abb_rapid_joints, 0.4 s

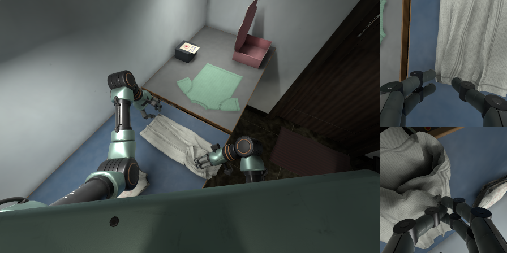R joints -25 -6 126 38 -96 -123, 298 -61 839, 9 68 -73, -61 61 50, 0, tips 0 -3 145, 12 5 148, -12 -2 145. L joints 26 -7 85 12 -106 -31, 558 119 868, 7 -31 -95, -79 57 -24, 22, tips 0 20 146, 12 -19 147, -12 -19 147. Torso joints 732. Base. Camera 118 -7 1476, 49 -5 -87, -11 -99 0
T_ROB_R: MoveAbsJ [-25.1,-6.3,126.3,37.6,-95.7,-123.3], vmax, fine, tool0;
T_ROB_R: g_MoveTo 0.0;
T_ROB_R: Set_thumb [0.0,-3.1,145.1];
T_ROB_R: Set_index [11.5,4.8,148.0];
T_ROB_R: Set_middle [-11.5,-1.8,145.4];
T_ROB_L: MoveAbsJ [25.5,-7.2,85.4,11.6,-105.5,-30.7], vmax, fine, tool0;
T_ROB_L: g_MoveTo 22.3;
T_ROB_L: Set_thumb [0.0,20.2,145.6];
T_ROB_L: Set_index [11.5,-19.3,146.7];
T_ROB_L: Set_middle [-11.5,-19.1,146.6];
Set_torso [731.6];
Set_base [0.0,0.0,0.0];

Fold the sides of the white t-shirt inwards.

T_ROB_R: MoveAbsJ [-27.8,-5.2,124.1,41.4,-90.9,-128.2], vmax, fine, tool0;
T_ROB_R: g_MoveTo 0.1;
T_ROB_R: Set_thumb [0.0,22.9,128.1];
T_ROB_R: Set_index [11.5,-19.3,134.9];
T_ROB_R: Set_middle [-11.5,-19.5,135.2];
T_ROB_L: Set_thumb [0.0,19.5,145.7];
T_ROB_L: Set_index [11.5,-19.4,146.7];
T_ROB_L: Set_middle [-11.5,-19.2,146.6];
Set_base [0.1,0.0,0.0];
